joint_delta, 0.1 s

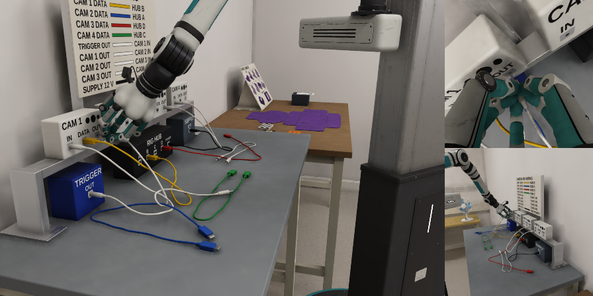R joints -89 66 76 -84 28 -62, 191 744 171, 47 49 -73, -51 -52 -68, 11, tips 0 -12 142, 9 -3 141, 10 9 143, -11 9 143, -9 -3 140. Torso joints 930. Base. Camera -718 922 401, 85 -45 -29, -47 -88 0

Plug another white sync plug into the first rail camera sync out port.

R502503495504499494490t500505497i492503495m490491493r512492492l507503495
